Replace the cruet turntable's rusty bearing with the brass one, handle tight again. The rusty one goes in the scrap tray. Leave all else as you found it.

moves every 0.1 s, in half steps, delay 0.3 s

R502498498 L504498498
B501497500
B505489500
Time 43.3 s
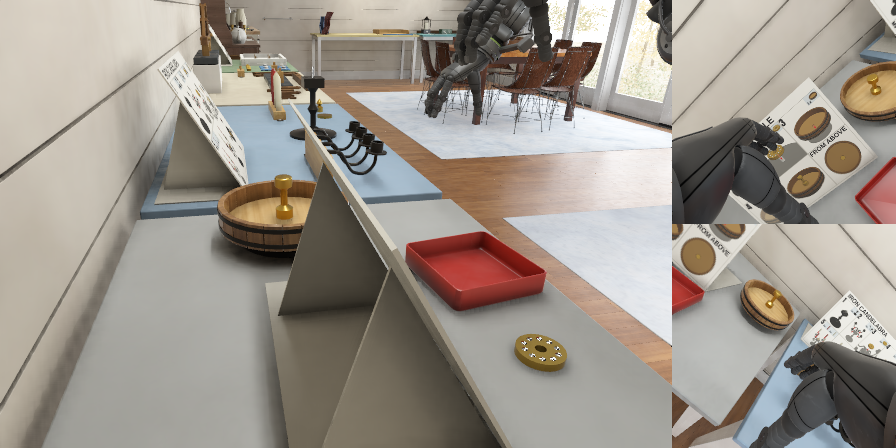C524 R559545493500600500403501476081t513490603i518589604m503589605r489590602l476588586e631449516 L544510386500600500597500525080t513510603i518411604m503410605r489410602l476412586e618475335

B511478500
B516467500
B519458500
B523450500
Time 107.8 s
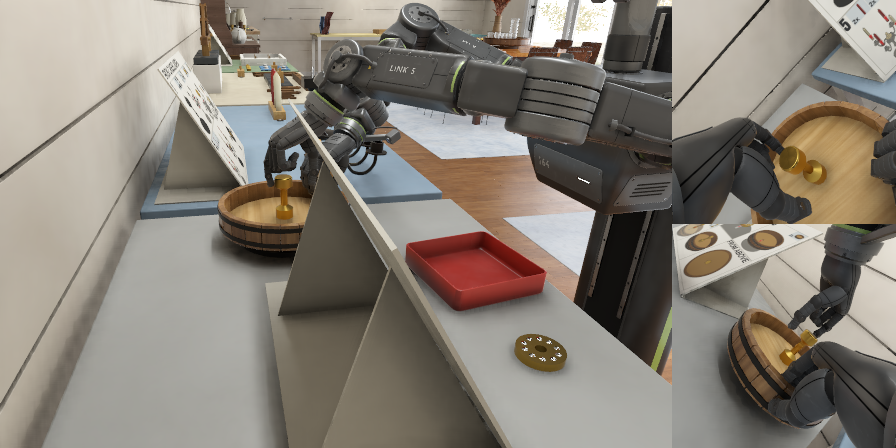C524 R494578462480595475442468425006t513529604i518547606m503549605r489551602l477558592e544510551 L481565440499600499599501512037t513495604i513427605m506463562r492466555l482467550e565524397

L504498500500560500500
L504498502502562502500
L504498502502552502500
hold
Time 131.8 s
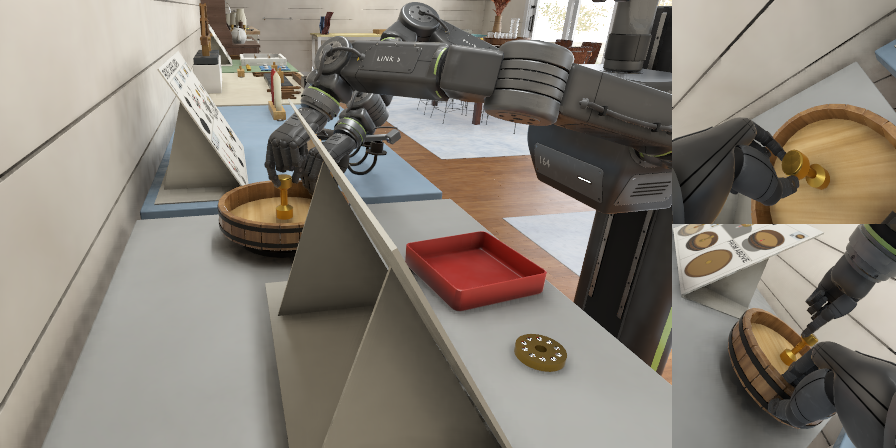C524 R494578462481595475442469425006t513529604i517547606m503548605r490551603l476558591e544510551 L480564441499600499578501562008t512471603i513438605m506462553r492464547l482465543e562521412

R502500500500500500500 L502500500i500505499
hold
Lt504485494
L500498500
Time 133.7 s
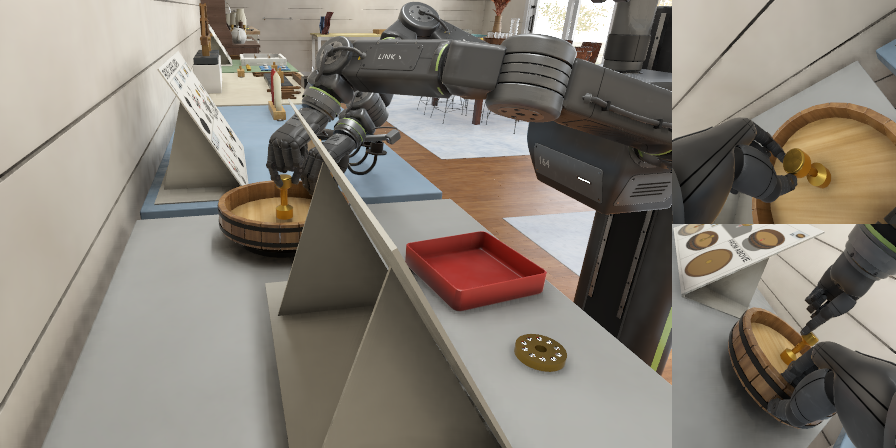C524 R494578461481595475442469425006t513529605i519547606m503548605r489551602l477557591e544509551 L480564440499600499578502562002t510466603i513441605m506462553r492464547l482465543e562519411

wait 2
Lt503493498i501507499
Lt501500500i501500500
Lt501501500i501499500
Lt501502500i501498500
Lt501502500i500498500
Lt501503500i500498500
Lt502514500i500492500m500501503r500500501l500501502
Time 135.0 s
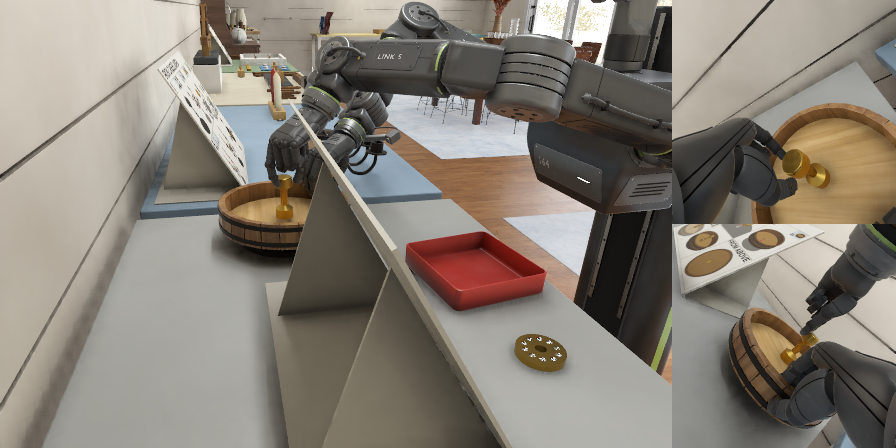C524 R494578462481595475442469425006t513529605i519547606m503548605r488551602l477557591e544509551 L480564441499600499578501562021t511480604i513430605m506463556r492464548l482466545e562519411

Lt500500501i500505500m500500503r499500503l500500501
Li500505500m500500502r500500502l500500501
Lr500500502l500500501
Li500502500l500500501
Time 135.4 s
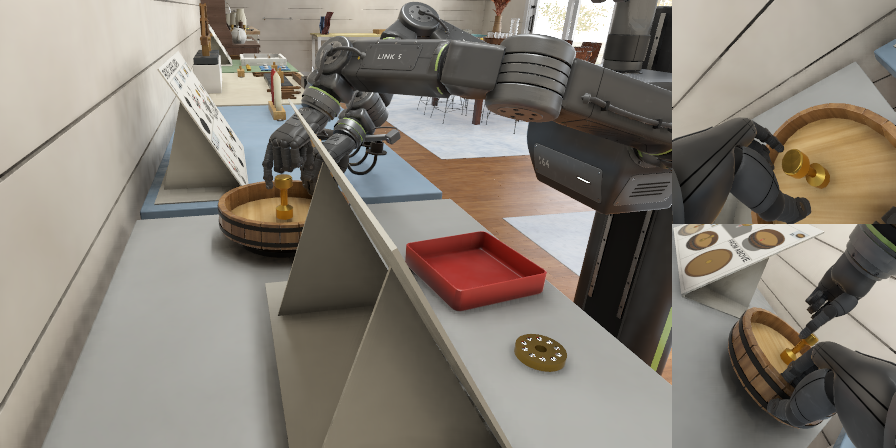C524 R494578462481595475442469425006t513529605i519547606m503548605r488551602l477557591e544509551 L480564441499600499579501562038t512494604i512424605m506463561r492465553l482467547e562519411

Lr500501501l500500501
Ll501500502
hold
hold
Rt499515494i498488495r501498499
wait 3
L500500500500506500500
L498500500500512500500e502496498
L496500500500518500500
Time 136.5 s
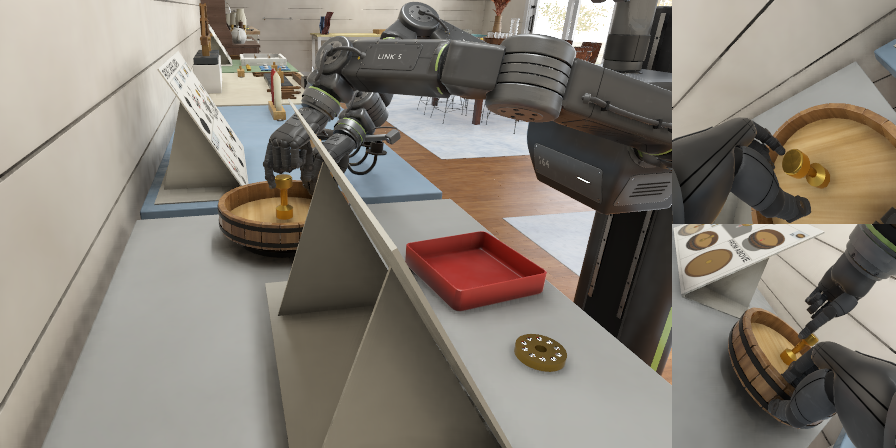C524 R494578462481595475442469425006t512529604i518547606m503548605r489551602l477557591e544509551 L480564441499600499579501562036t512494605i513427605m506463562r492466555l482467550e562519411

L496500502502524500500
L496500502502528500500
L496498502502530500500
L496498500500534500500
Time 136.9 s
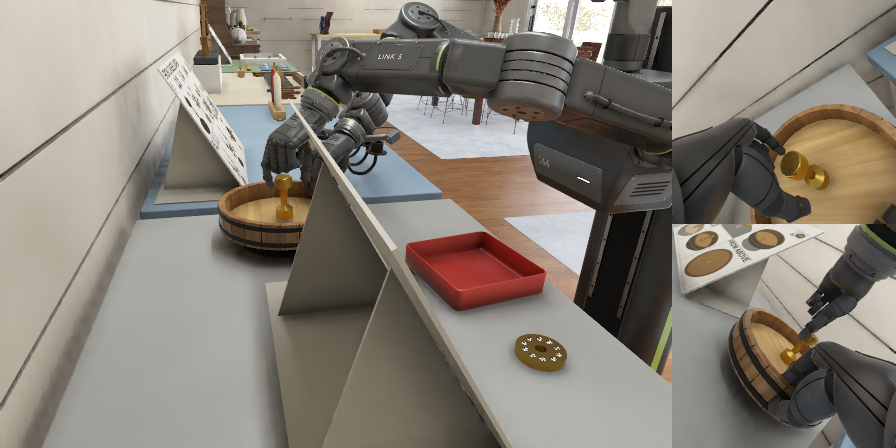C524 R494578462481595475442469425006t512529604i518547606m503548605r489551602l477558591e544510551 L479565441499600499585501553036t512494605i513427605m506463562r492466555l482467550e563519410

L498498500500536500500
L498500500502538500500
L500500498502538500500
L502500498502540500500
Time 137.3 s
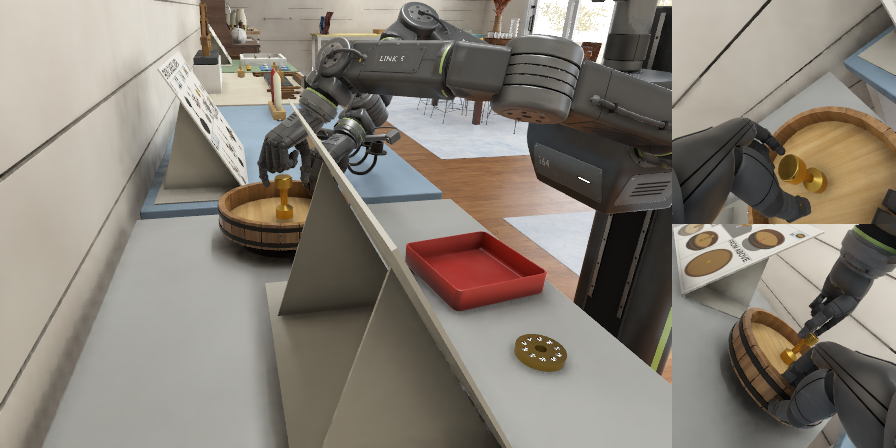C524 R494578462481595475442469425006t512529604i518547606m503548605r489551602l477558591e544510551 L478564441500600499592501539036t512494605i513427605m506463562r492466555l482467550e563520407

Rt501515495r500499500l499499500 L502498498500542500500
L502498498500542500500e506510476
L502498500500544500500
L502498500502544502500
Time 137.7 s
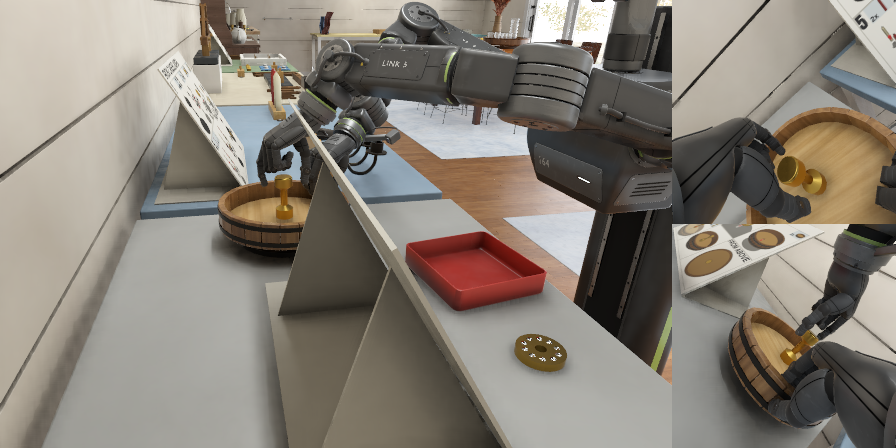C524 R494578462481595475442469425006t512529604i518547606m503548605r489551602l476557591e544510551 L478565441500600500599500514036t512494605i513427605m506463562r492466555l482467550e564521401

L502498498502542502500
L502498498502542500500
L500500498500540500500
L500498500500540500500
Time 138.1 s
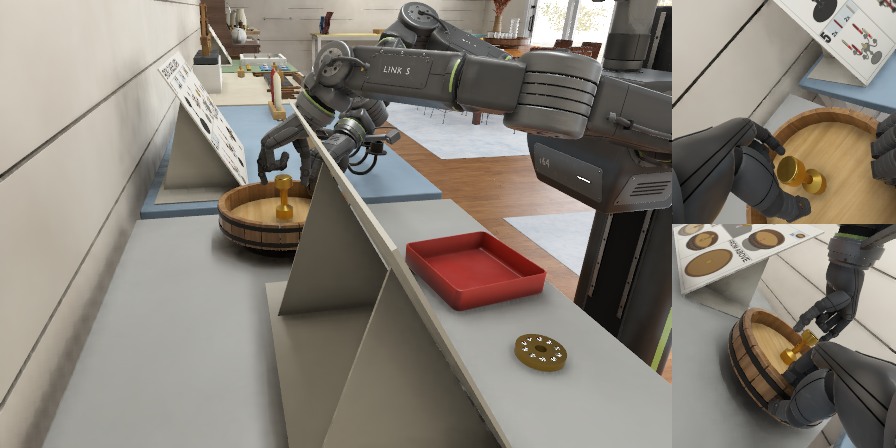C524 R494578462481595475442469425006t512529604i518547606m503548605r489551602l476557591e544510551 L478565441500600500600500492036t512494605i513427605m506463562r492466555l482467550e565523398

L502498500500538500500
L502498500500536500500
L504498500500534500500
L504500500500532500500
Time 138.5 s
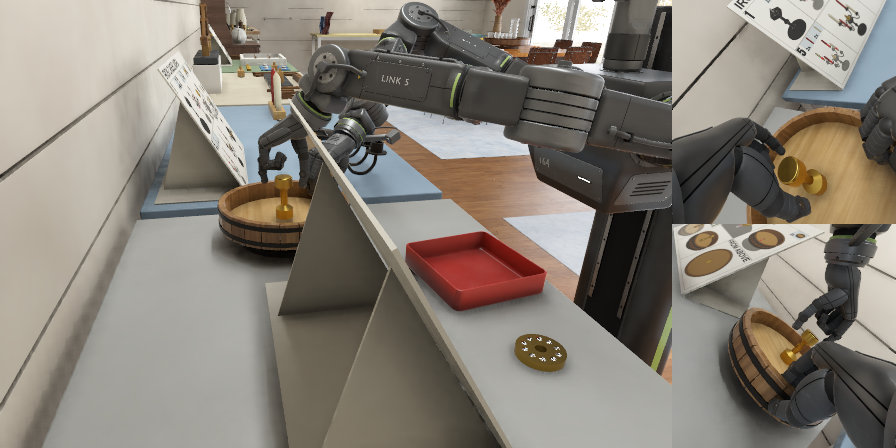C524 R494578462481595475442469425006t512529604i518547606m503548605r489551602l476557592e544510551 L478565441500600500595500470036t512494605i513427605m506463562r492466555l482467550e565527396

L504500500502528500500
L504500502502526502500
L504500500500522502500
hold
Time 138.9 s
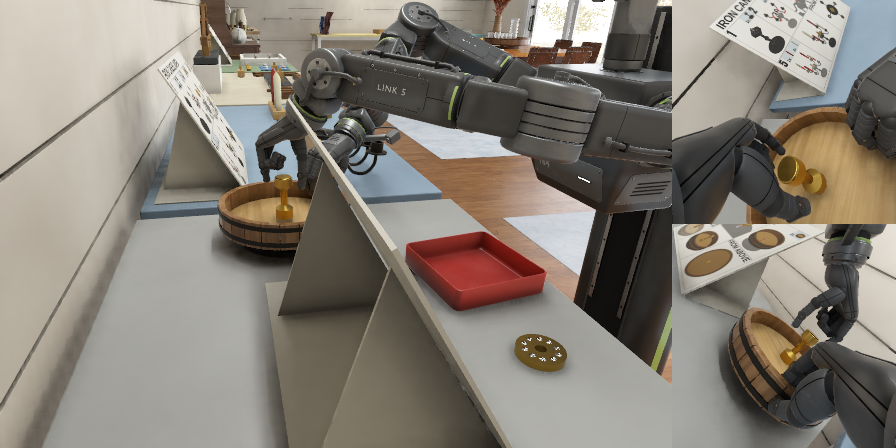C524 R494578461481595475442469425006t512529604i518547606m503548605r489551602l476557592e544510551 L478565441500600500587500451036t512494605i513427605m506463562r492466555l482467550e564529396

hold
hold
hold
hold
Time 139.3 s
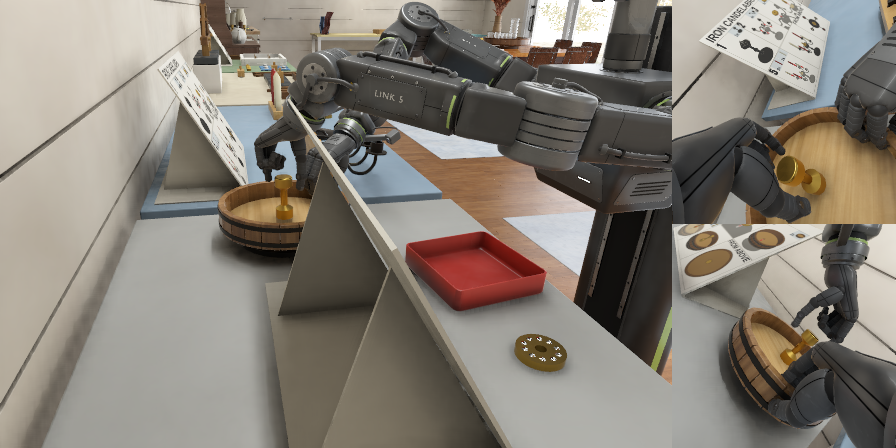C524 R494578461481595475442469425006t512529604i518547606m503548605r489551602l476557592e544510551 L478565441499600500583501444036t512494605i513427605m506463562r492466555l482467550e564531396

Lt500497500i500506500
hold
Li500505500
Lt500497500i500505500
Li500505500
Lt500497500i500505500
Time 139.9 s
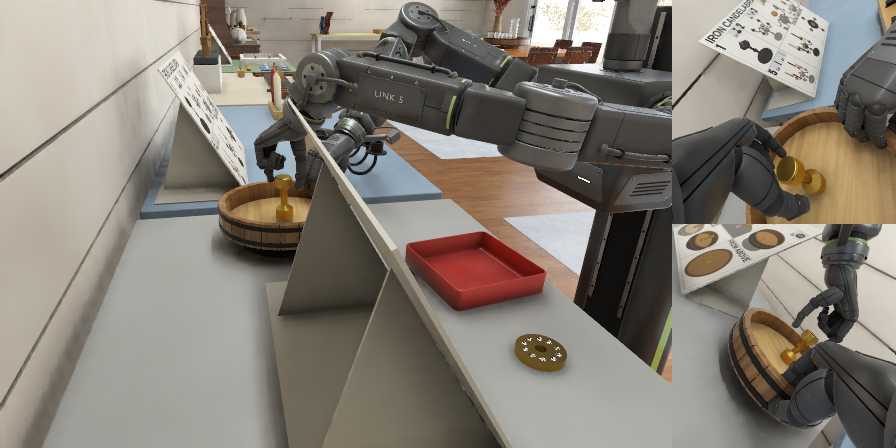C524 R494578461481595475442469425006t512529604i518547606m503548605r489551602l476557592e544510551 L478565441499600500583501444030t512491605i513433605m506463562r492466555l482467550e564531396

Rt502515495r500498499l501498500 Lt500496500i500505500
Lt500496500i500505500
Lt500495500i500501500
Lt500495500i500499500
Lt500495500
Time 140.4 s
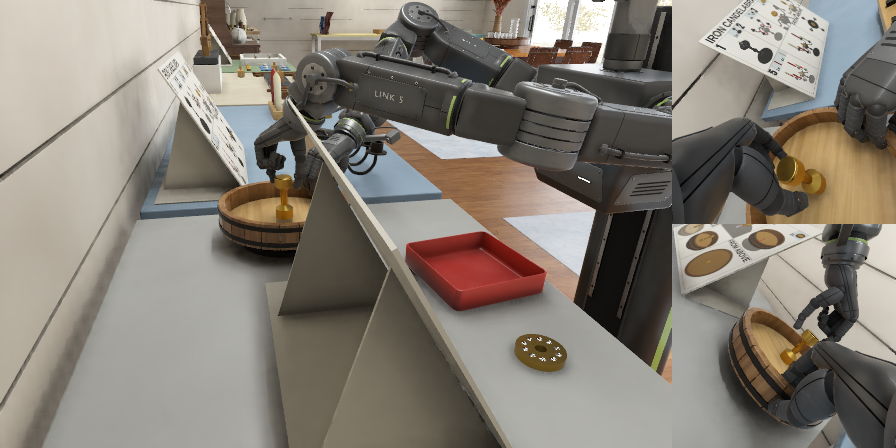C524 R494578461481595475442469425006t512529604i518547606m503548605r489551602l477557592e544509551 L478565441499600500583501444024t512487605i512439605m506463562r492466555l482467550e564531396

Lt500495500
Lt500495500
Lt500494500
Lt500495500
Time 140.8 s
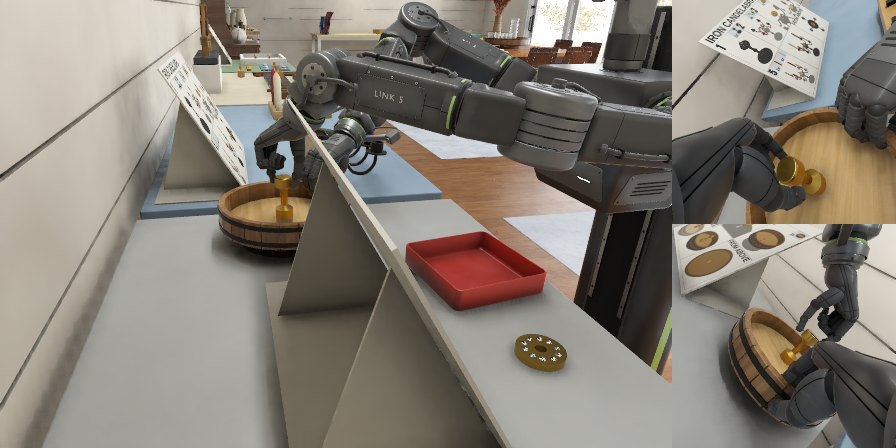C524 R494578461481595475442469425006t513529604i518547606m503548605r489550602l477557592e544509551 L478565441499600500583501444018t513481605i512438605m506463562r492466555l482467550e564531396

Lt500497499i500504500
Lt501493498i501509499m500500499r500500499l500500499
Rl499499500 Lt501488496i502513497m500500497r500500497l500500498
hold
Lt501487496i502513497m500500497l501500498
Lm500500497r500500498l501500498
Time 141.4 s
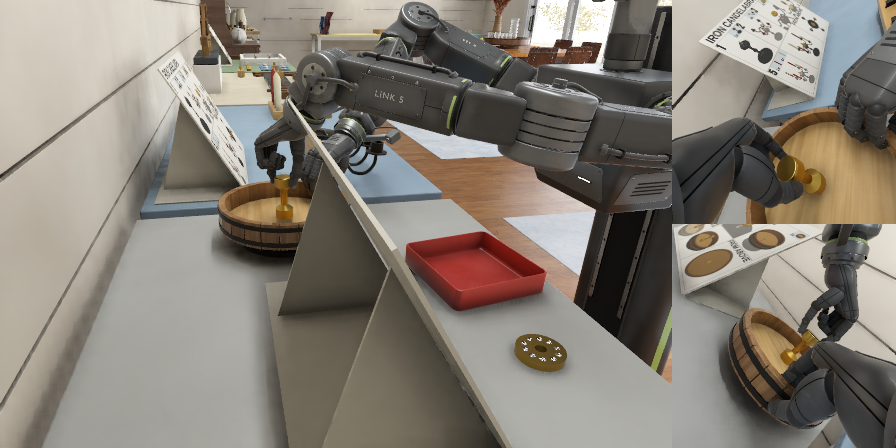C524 R494578461481595475442469424006t513529604i518547606m503548605r489550602l476557592e544509551 L478565441499600500583501444013t513477604i513440605m506463559r492466553l482467548e564531396

Lr500500498
Lm500500497r500500498l500500498
hold
Li501513497m500500498r500500498l500500498
Lm500500498
hold
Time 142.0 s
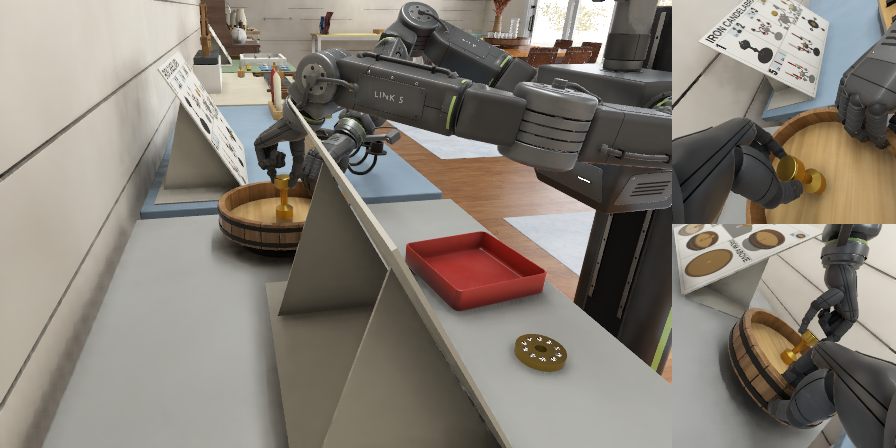C524 R494578461481595475442469424006t513529604i518547606m503548605r489550602l476557592e544509551 L478565441499600500583501444013t513477604i513440605m506463555r492467550l482467545e564531396

Lm500499498r500499499l500499499
hold
hold
hold
Lr499499499l500499499
hold
hold
hold
hold
Lr500499499
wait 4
L504498502500494500500
L504498502500482500500
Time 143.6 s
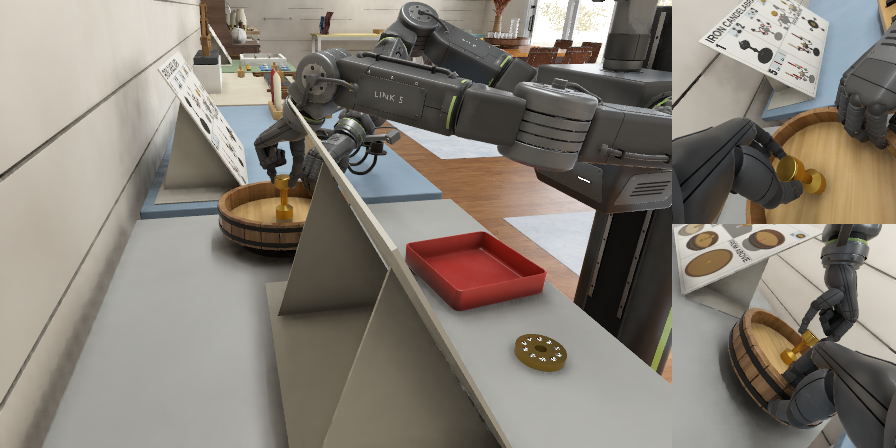C524 R494578461481595475442469424006t513529604i518547606m503548605r489550602l476557592e544509551 L478565441499600500583501444013t513477604i513440605m506462552r491464547l482465542e564531396

L504498502500470500500
L502498500500462500500
L502498500500460500500
L502498500500458500500
L502498500500458500500t506487497i501512497
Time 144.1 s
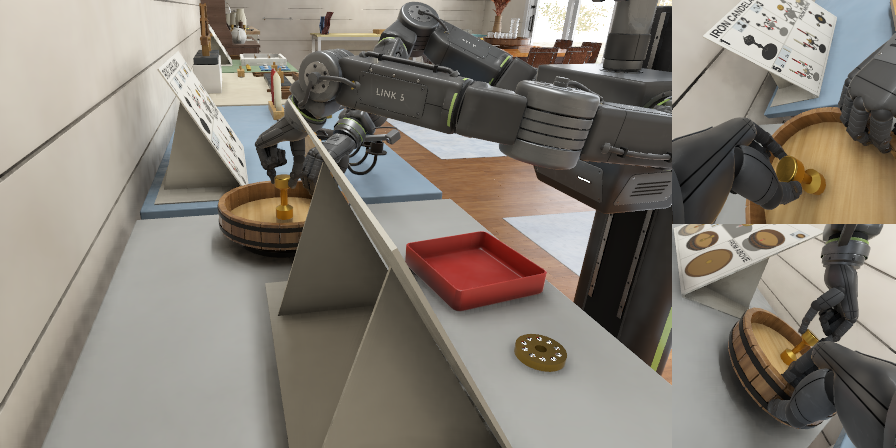C524 R494578461481595475442469424006t513529604i518547606m503548605r489550602l476557592e544509551 L478565441500600500588500453013t511477604i513440605m506462552r491464547l482465542e564529396

L502498500500458500500t506489498i500510498
L502498500500460500500t507488497i501511497
L504496502500464500500t507487497
L504496502500472500500
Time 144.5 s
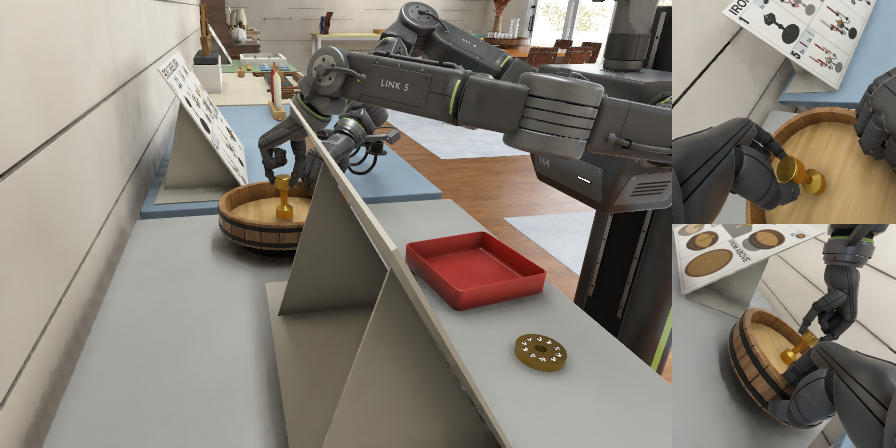C524 R494578461481595475442469424006t513529604i518547606m503548605r489550602l476557592e544509551 L478565441500600500597500475013t509477604i513441605m506462552r491464547l482465542e565527396

L504498502500480500500t508487497
L504498502500484500500
L502498502498486500500
L502498500500500500500
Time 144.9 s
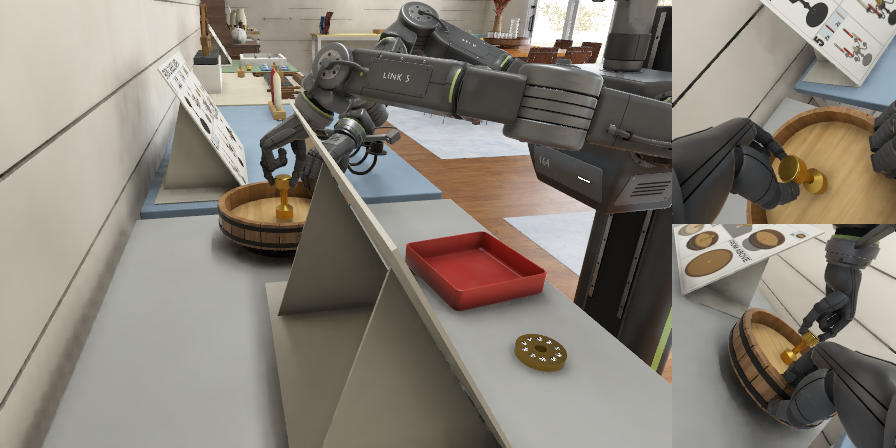C524 R494578461481595475442469424006t513529604i518546606m503548605r489550602l476557592e544509551 L478565440500600501600500494012t509476604i514441605m506462552r491464547l482465542e565525397

Lt509488497i500510498
hold
hold
hold
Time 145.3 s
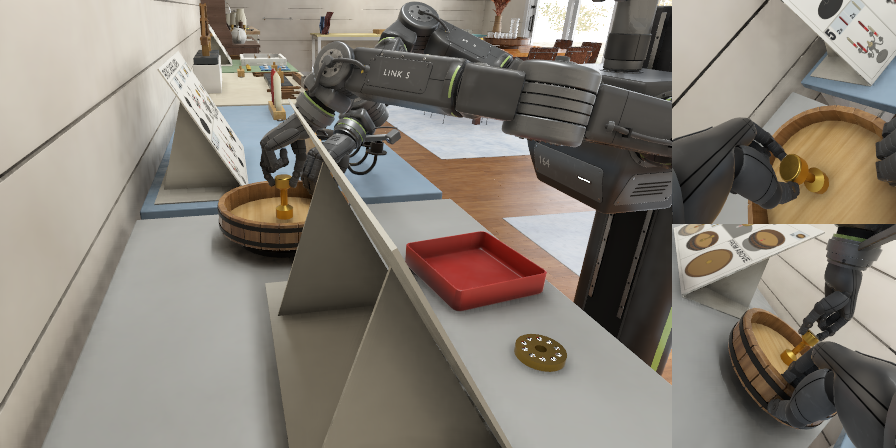C524 R494578461481595475442469425006t513529604i518547606m503548605r489550602l476557592e544509551 L478565440500600500600500499011t510476604i513442605m506462552r491464547l482465542e565525398

L502498502500500500500t507489497i501508499
Lt503495499i500503499
Lt500501500i500499500
hold
Lt500502500i500498500
Lt501502500i500498500
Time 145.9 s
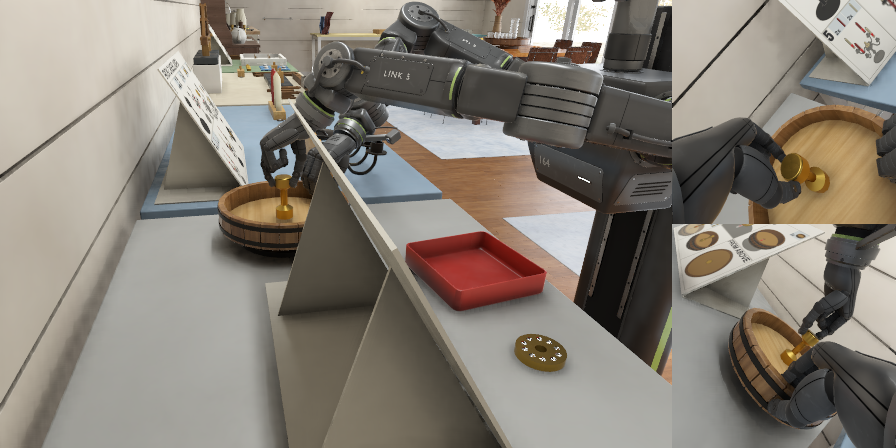C524 R494578461481595475442469425006t513529604i518547606m503548605r489550602l476557592e544509551 L478565440500600501600500498012t511477604i512442605m506462552r491464547l482465542e565525397

Lt501503500i500496500
Lt502507500i500496500m500501504r500500503l500501503
Lt502506500i501498500m500502506r500501503
Lt501503500m500501507r500502506l500502505
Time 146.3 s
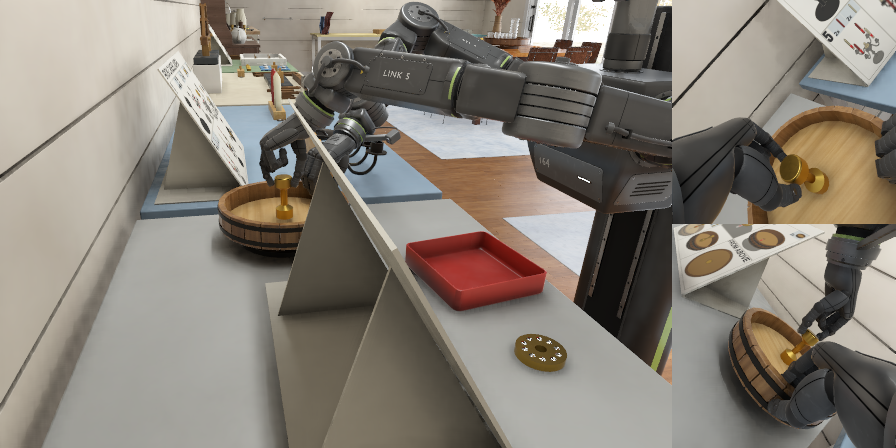C524 R494578461481595475442469425006t513529604i518547606m503548605r489550602l476557592e544509551 L478565440500600501600500498017t511480604i512439605m506462552r491464547l482465542e564525398

Lm500500505r500501503l500501502
Lm500500504l500500501
Lr500500502l500500501
Lr500501503
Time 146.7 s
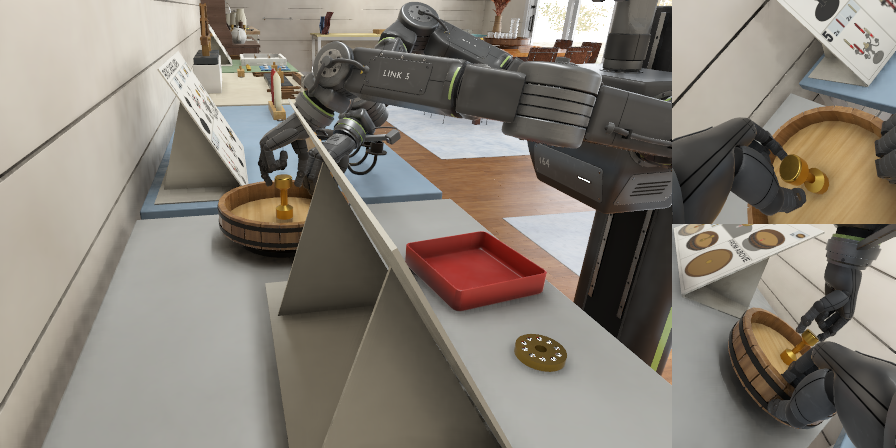C524 R494578461481595475442469424006t513529604i518547606m503548605r489550602l476557592e544509551 L478565440500600501600500498022t512485604i513437605m506464560r492466552l482467547e564525398

hold
Rt501516495r501499500l500498500 Lr500500502l501500502
hold
hold
hold
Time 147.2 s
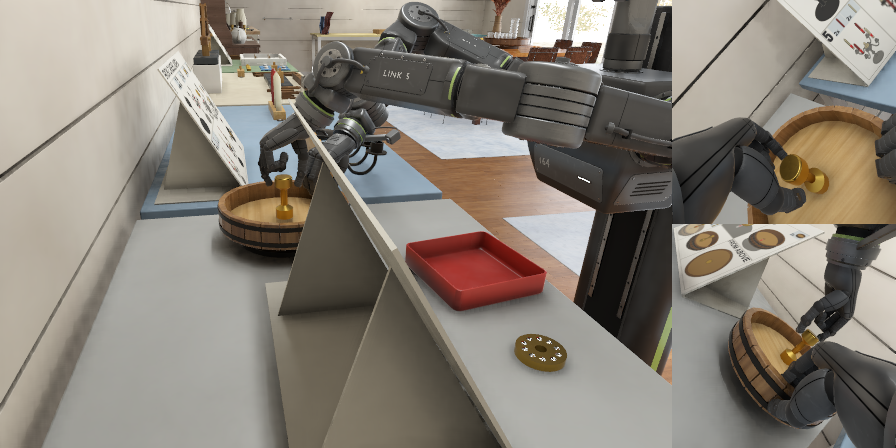C524 R494578461481595475442469424006t513529605i518547606m503548605r490551602l476557592e544509551 L478565440500600501600500498022t512485604i513437605m506464562r492466556l482467550e564525397

hold
hold
L504498500500502500500
L504498502
L504498502500504500500
L502500504
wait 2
L504498502
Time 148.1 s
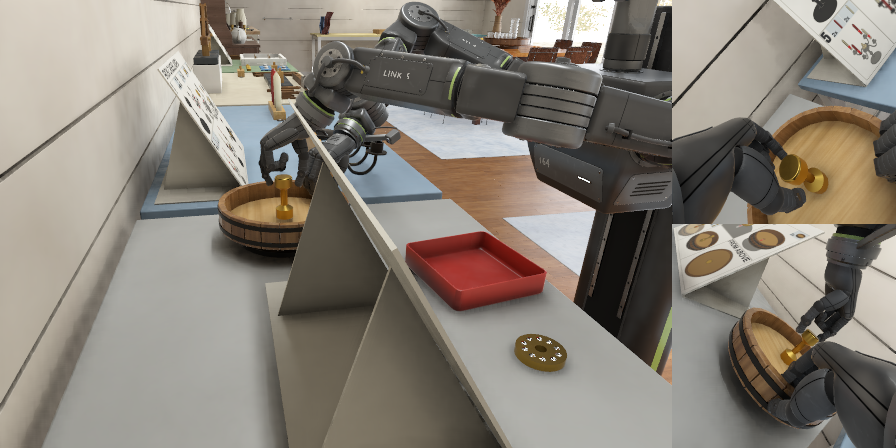C524 R494578461481595475442469424006t513529605i518547606m503548605r490551602l476557592e544509551 L478565440500600501600500496022t512485604i513437605m506464562r492466556l482467550e564525397

hold
hold
hold
Lt501496500i500503500
Lt501495500i500504500
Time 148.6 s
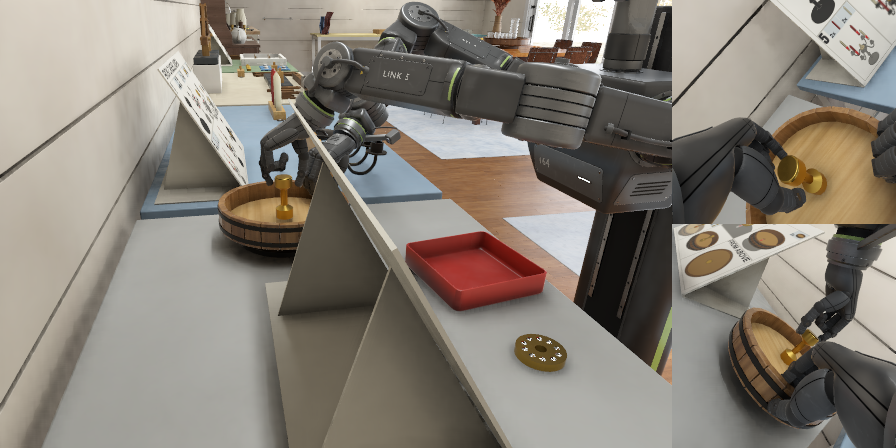C524 R494578461481595475442469424006t513529605i518547606m503548605r490551602l476557592e544509551 L478565441500600501600500496022t512485604i513437605m506464562r492466556l482467550e564525398

Lt500495500
Lt500496500i500504500
Lt500496500i500499500
Lt500498500
Lt501493499i501507499r500500499
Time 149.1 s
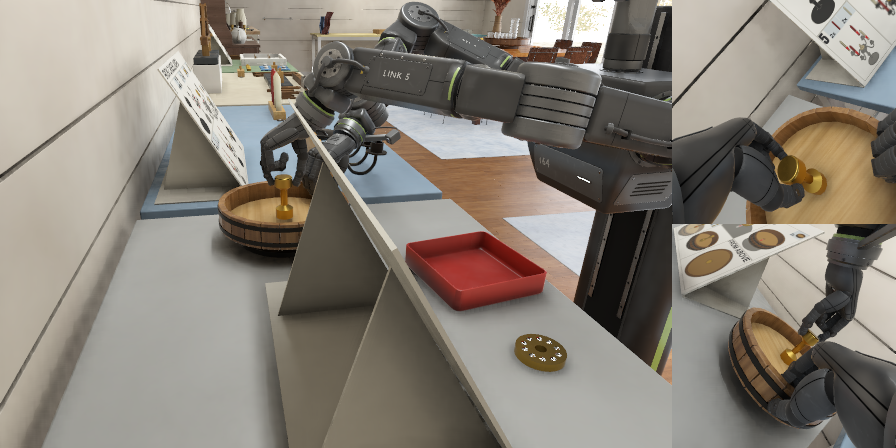C524 R494578461481595475442469424006t513529605i518547606m503548605r490551602l476557592e544509551 L478565441500600501600500496015t513479605i513440605m506464562r492466556l482467550e564525398

Lt501486496i501515497m500500498r500500497l500500498
Lt501489497i501512498m500500497
Lt501488496i501513497
Lm500500497r500500498l500500498
Lt501487497i502513497m500500497r500500498
Li502514497r500500498l501500498
